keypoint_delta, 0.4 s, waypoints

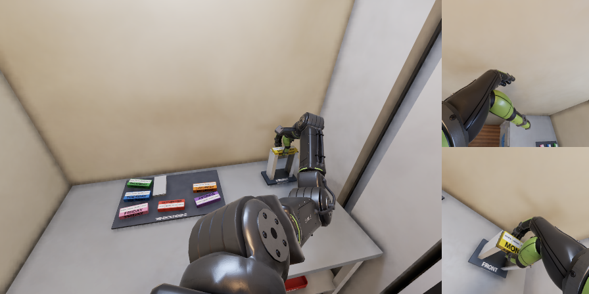R 268 476 699, -1 100 9, -20 -9 98, 34, tips 15 21 124, 23 69 125, 6 70 125, -10 43 55, -22 42 51. L -414 -99 -56, -29 59 75, 90 -10 43, 96, tips 15 12 123, 21 -106 124, 4 -106 125, -13 -107 122, -28 -104 102. Base. Head -79 33. Camera 1448, 0 55 83, 100 0 0

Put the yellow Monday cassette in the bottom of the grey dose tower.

R500579499496499514502502485t504538486i498482495m499483494r500499500l501500500 L500500500500500500500500500 B500500500 E500500
